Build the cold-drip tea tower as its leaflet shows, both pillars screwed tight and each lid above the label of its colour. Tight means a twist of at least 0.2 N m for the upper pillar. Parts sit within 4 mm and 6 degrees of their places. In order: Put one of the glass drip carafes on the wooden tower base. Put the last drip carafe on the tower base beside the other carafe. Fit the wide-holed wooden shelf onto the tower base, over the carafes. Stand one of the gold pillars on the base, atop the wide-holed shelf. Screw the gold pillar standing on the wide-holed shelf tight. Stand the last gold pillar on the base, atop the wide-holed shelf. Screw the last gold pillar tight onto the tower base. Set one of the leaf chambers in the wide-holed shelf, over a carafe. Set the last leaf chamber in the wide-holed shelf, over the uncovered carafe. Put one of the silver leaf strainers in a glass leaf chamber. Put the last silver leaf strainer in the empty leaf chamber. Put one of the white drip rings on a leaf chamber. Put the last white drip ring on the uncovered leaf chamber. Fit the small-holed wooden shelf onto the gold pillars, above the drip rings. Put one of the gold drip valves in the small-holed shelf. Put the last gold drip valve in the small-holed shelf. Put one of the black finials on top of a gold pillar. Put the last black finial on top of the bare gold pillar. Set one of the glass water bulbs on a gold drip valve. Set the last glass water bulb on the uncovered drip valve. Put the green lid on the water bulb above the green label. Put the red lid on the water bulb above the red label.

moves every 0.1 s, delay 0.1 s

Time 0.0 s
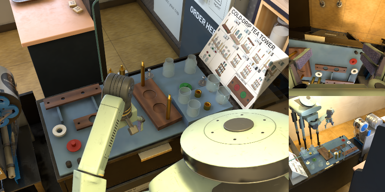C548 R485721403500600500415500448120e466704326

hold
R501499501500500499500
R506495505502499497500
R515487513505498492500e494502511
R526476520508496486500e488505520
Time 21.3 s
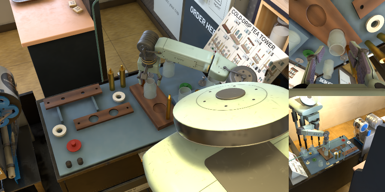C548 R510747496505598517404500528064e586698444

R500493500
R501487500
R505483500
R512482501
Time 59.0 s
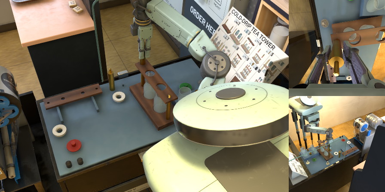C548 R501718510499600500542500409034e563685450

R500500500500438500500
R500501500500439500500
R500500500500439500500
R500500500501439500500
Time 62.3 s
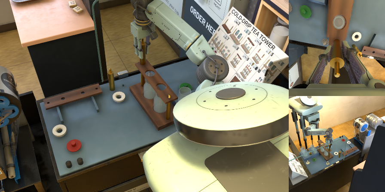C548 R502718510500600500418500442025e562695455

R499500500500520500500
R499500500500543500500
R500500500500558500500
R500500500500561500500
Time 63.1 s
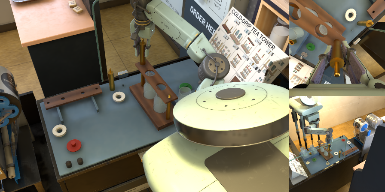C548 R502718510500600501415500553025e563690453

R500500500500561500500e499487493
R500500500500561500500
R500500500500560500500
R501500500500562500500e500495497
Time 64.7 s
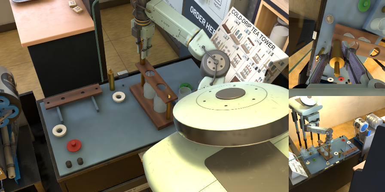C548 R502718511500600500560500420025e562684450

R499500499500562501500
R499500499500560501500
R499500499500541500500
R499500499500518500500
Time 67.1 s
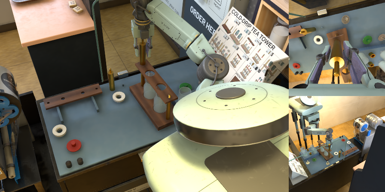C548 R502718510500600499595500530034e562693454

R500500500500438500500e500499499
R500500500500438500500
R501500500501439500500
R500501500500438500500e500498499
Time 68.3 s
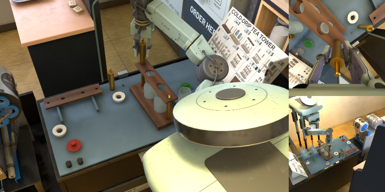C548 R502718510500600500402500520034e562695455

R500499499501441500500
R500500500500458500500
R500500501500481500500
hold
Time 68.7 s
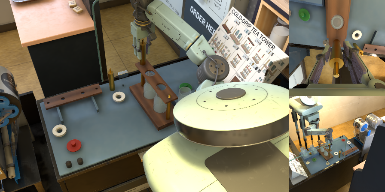C548 R502718510499600501416500446034e563695455

hold
R500500500500500499479
hold
R499500500500500500500
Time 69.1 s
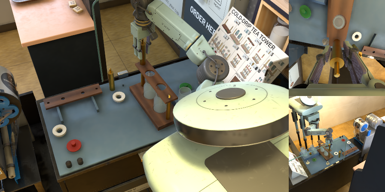C548 R502718510500600501418500443033e563695455

hold
hold
hold
R500500500500502500500
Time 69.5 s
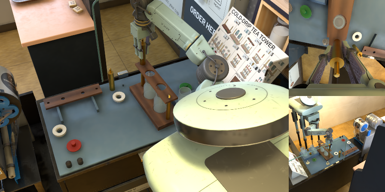C548 R502718510500600501418501443025e563695455

R500500500500520500500
R500500500500543500500
R500500500500557501500
R500500500500562501500
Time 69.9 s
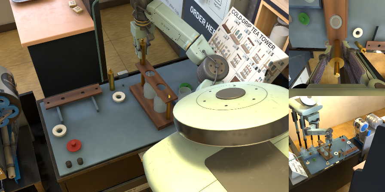C548 R502718510500600501405501468024e563693455

R500500500500562501500
R500500500500561501500
R500500500500560501500
R500500500500561500500
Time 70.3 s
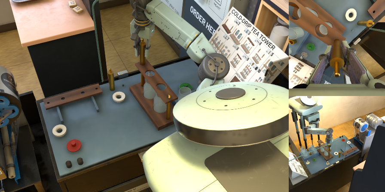C548 R502718510501600500415500552024e563690453

R500500500500562500500e500487493
R500500500500561500500
R500500500500561500500
R500500500500562500500e500495496
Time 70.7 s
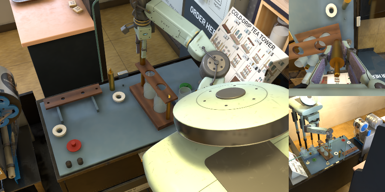C548 R502718510500600500485500599024e562685451

R500500500500562500500e500498498
R500500500500562500500e501500499
R500500499500561500500e501501500
R500500499500561500500
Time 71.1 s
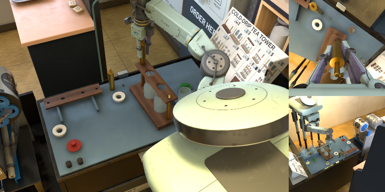C548 R502718511500600499568500574024e562684450

R500500499500560500500e502502500
R500500499500561500500
R500500499500561501500e503503501
R500500499500562501500
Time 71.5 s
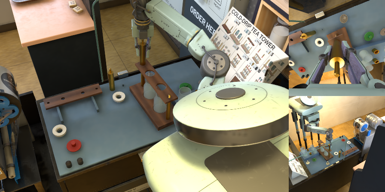C548 R502718511500600500600500496024e562684449

R500500499499562501500e502502501
R500500499499561501500e501502501
R500500499500561501500e502501500
R500500499500562500500e501502500
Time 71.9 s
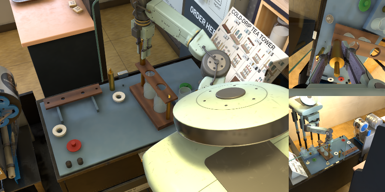C548 R502718511499600500561500420024e563684450

R500500499500561500500
R500500499500559500500
R500500499500541500500
R500500499500519500500
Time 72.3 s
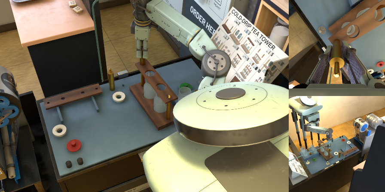C548 R502718511500600500478500402024e563682449

hold
hold
R499500499500500500514
R499500499500500500510
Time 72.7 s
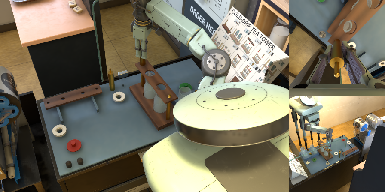C548 R502718511500600500462500408024e562681448

hold
hold
R501500501500498500500
R501500500500481500500
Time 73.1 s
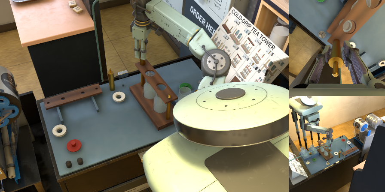C548 R501718510500600500462500408034e562681448

R500500500500458500500
R499500500500445500500
R500500500500441500500
R500500500500441500500
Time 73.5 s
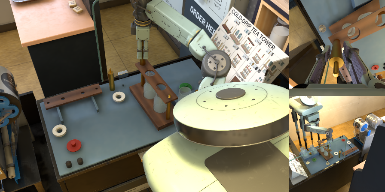C548 R502718510499600500510500400034e563684449

R500500500500442500500
R500500500500442500500
R500501500500441500500
R500500500501441500500e499513507
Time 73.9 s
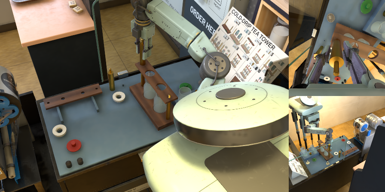C548 R502718510499600499581500441034e563688452

R500501500500439500500
R500500500500440500500
R500500500500440500500
R500500500501441500500
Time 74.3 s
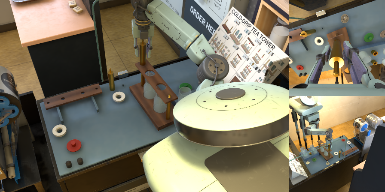C548 R502718510499600499597501522034e562693454

R500501500501441499500e500497499
R500500500500441499500
R500499500500440500500
R500500500500442500500e501500500
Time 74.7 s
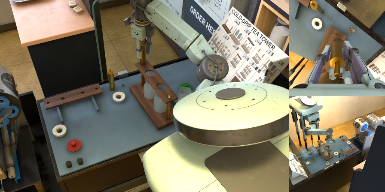C548 R502718510501600500547500588034e562694455

R500501500500442500500e501495498
R500499500500460500500
R500500500500482500500
hold
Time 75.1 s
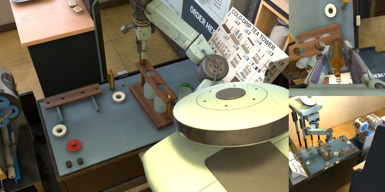C548 R502718510500600500474500597034e562693455

hold
R500500500500500500479
hold
hold
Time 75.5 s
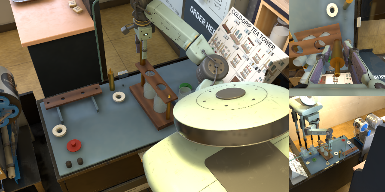C548 R502718510501600500471500596034e562693455

hold
hold
hold
R500500500500502500500
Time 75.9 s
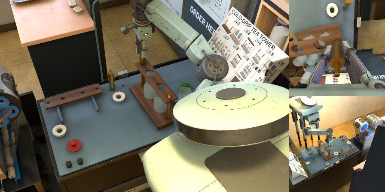C548 R502718510501600500471500596025e562693455

R500500500500519500500
R500500500500541500500
R500500500500554500500
R500500500500558500500
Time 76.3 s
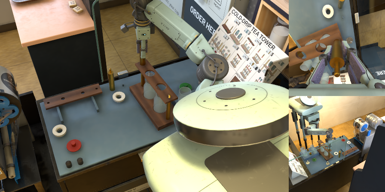C548 R502718510501600500498500600024e562692454

R500500500500559500500
R500500500500558500500
R500500499500558500500
R500500499500559500500
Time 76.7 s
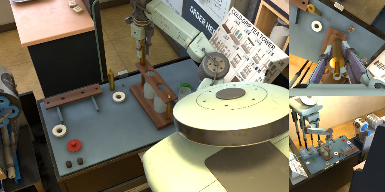C548 R502718510500600499572500569024e562689452

R500500499500559501500
R500500499500559501500
R500500499500558501500e501496498
R500500499499558501500
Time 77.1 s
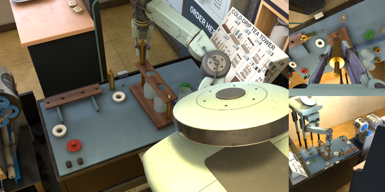C548 R502718511500600500600500492024e563684450

R500500499499558501500e501500499
R500500499500558501500e502502501
R500500499500554500500
R500500499500548500500e501499499
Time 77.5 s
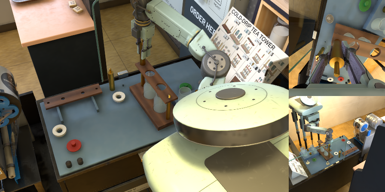C548 R502718511500600500561500421024e563684450

R500500499500540501500e502504502
R500500499500534501500
R500500499500527500500
R500500499500523500500
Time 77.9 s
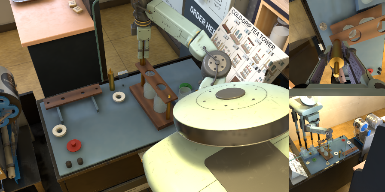C548 R502719511499600501507501400025e563684450

R500500499499517500500
R500500499499512500500
R499500499500508500500
R500500499500505500500
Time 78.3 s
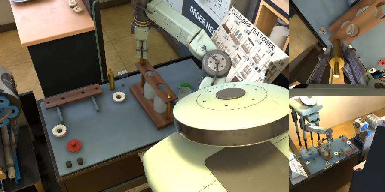C548 R502719511499600500482500402025e563683449

hold
hold
R500500500500500500500
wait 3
R500500500500500500526
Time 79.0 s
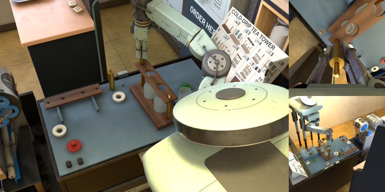C548 R502719511499600501479500402024e563683449

hold
hold
hold
hold
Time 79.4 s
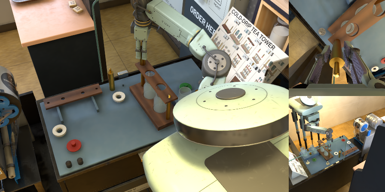C548 R502719511499600501478500402041e563683449

hold
R498499500
R492497501
R485495502
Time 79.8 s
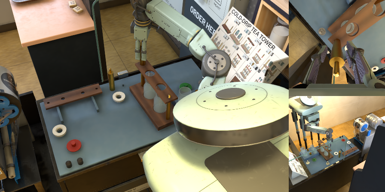C548 R501718511499600501478500402051e563683449

R478493504
R473493505
R469500503500495500500
R466511500500489500500
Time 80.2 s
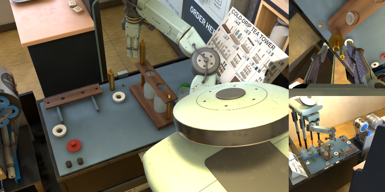C548 R492716512499600500479500402051e554682451

R461524498500481500500
R457531497500477500500
R459532496500476499500
R463529496501479500500
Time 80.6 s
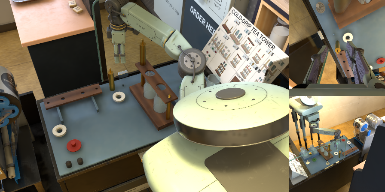C548 R475726512500600499506499400051e544687455

R474522497501487500500
R485515498500494500500
R493508499
R498503500
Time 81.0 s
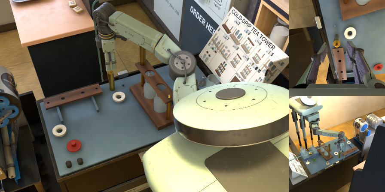C548 R466734511501600500523499403051e536692458

hold
hold
R500505500
R501511500500500501500
R501519500
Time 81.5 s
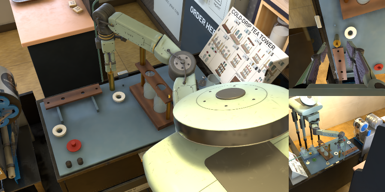C548 R465735511500600500523500403051e536693458

R500523500
R500527500
R500528500
R500529500
